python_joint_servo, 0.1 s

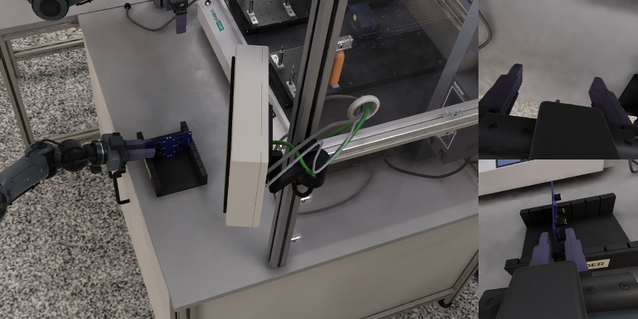R joints -17 38 -51 104 53 -7 27, 392 -236 64, 97 0 -25, 0 -100 1, 21. L joints 32 -13 -4 80 -21 -115 29, 575 102 202, 0 0 -100, 0 -100 0, 94. Torso joints 494. Camera 164 -1332 1486, 25 55 -80, 94 -35 6
right.servo_j([-0.298, 0.669, -0.894, 1.818, 0.928, -0.117, 0.466])
right.gripper.move(0.021)
left.servo_j([0.564, -0.220, -0.063, 1.395, -0.365, -2.005, 0.506])
left.gripper.move(0.094)
torso.move(0.494)

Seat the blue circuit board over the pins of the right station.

right.gripper.move(0.000)
